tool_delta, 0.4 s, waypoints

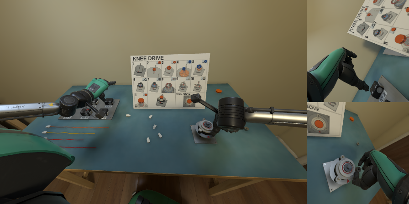R 246 388 234, 0 100 -1, 79 1 62, 10, tips 17 29 107, 17 65 108, 7 44 73, -10 40 66, -21 39 59. L -254 319 450, -7 70 71, -51 59 -63, 69, tips 15 12 123, 15 -101 125, 7 -43 75, -10 -40 66, -21 -39 60. Base. Head 22 36. Camera 451, -3 68 74, 100 5 0

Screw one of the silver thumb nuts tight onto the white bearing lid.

R499502500500500465498t500502499i500500500m500500500r500500500l500500500 L500500500500500500501t500500500i500496499m500500500r500500499l500500500 B500500500
